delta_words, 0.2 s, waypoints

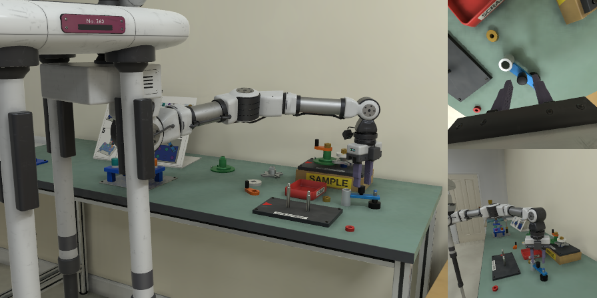R 423 421 1459, 0 100 0, 79 0 61, 41. Base. Camera 500, 0 21 98, 100 -1 0

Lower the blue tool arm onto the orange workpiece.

R down 12 B500500500
